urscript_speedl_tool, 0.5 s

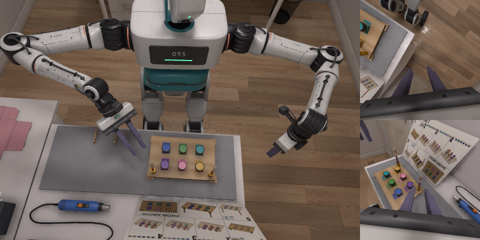R -116 821 276, 48 70 -53, -74 0 -67, 32. L 418 860 293, 0 100 0, 79 0 62, 49. Base. Camera 989, 4 90 43, 100 -5 0

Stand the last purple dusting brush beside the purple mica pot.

speedl(in_tool([0.001, -0.001, -0.041, 0.00, 0.00, 0.00]), a=5) # right
rq_move(192) # right
speedl(in_tool([0.000, 0.000, 0.000, 0.00, 0.00, 0.00]), a=5) # left
rq_move(158) # left
set_base([0.000, 0.000, 0.000])
